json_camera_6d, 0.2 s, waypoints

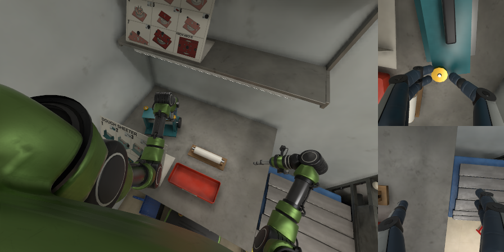R 427 214 819, 8 40 91, 96 22 -17, 126, tips 0 -75 146, 12 74 147, -12 74 147. L -95 -63 969, 0 54 84, 32 -80 51, 31, tips 0 24 144, 12 -23 147, -12 -25 147. Base. Head 26 57. Camera 1808, 0 -54 -84
{"right": {"position": [0.427, 0.214, 0.819], "rotation": [0.266, -0.892, 0.367, 0.961, 0.215, -0.174], "gripper": 0.126, "thumb": [0.000, -0.075, 0.146], "index": [0.012, 0.074, 0.147], "middle": [-0.012, 0.074, 0.147]}, "left": {"position": [-0.095, -0.063, 0.969], "rotation": [-0.946, -0.272, 0.176, 0.325, -0.797, 0.509], "gripper": 0.031, "thumb": [0.000, 0.024, 0.144], "index": [0.012, -0.023, 0.147], "middle": [-0.012, -0.025, 0.147]}, "base": [0.000, 0.000, 0.000], "head": [0.451, 0.999]}

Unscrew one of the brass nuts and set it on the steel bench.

{"right": {"position": [0.427, 0.214, 0.819], "rotation": [0.266, -0.892, 0.366, 0.961, 0.215, -0.174], "gripper": 0.126, "thumb": [0.000, -0.075, 0.146], "index": [0.012, 0.074, 0.147], "middle": [-0.012, 0.074, 0.147]}, "left": {"position": [-0.095, -0.063, 0.969], "rotation": [-0.946, -0.272, 0.177, 0.325, -0.797, 0.509], "gripper": 0.043, "thumb": [0.000, 0.029, 0.145], "index": [0.012, -0.031, 0.146], "middle": [-0.012, -0.030, 0.146]}, "base": [0.000, 0.000, 0.001], "head": [0.448, 0.999]}
